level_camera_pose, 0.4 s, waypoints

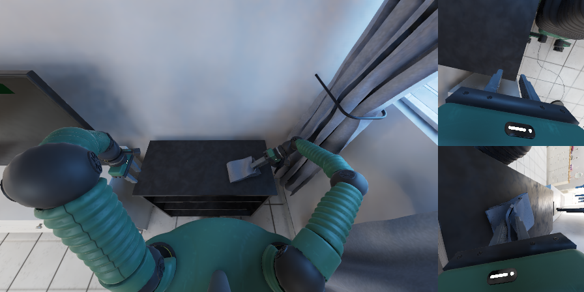R 204 768 400, -76 62 -19, -60 -78 -15, 23. L -393 641 286, 0 100 0, 2 0 -100, 44. Base. Head 0 54. Camera 1584, 0 81 58, 100 0 0
R551692350424562481440422485023 L402660322500600500502500400044 B500500500 E500500

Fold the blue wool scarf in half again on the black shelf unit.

R550691350424563481439422484025 L401660322500600500502500400044
